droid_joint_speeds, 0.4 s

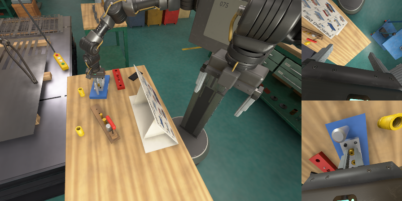R joints 70 53 -113 58 -50 9 -125, 487 -578 908, 0 0 -100, 72 -70 0, 16. L joints 122 17 -103 97 -83 30 168, 511 132 1342, 0 0 -100, 0 100 0, 110. Torso joints 948. Base. Camera 845 163 1635, -52 -40 -76, -67 74 6

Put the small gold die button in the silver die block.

[-0.01, -0.02, 0.00, -0.03, 0.01, 0.01, -0.01, 1.00, 0.00, 0.00, 0.00, 0.00, 0.00, 0.00, 0.00, 0.00, 0.000, 0.000, 0.000, 0.000]
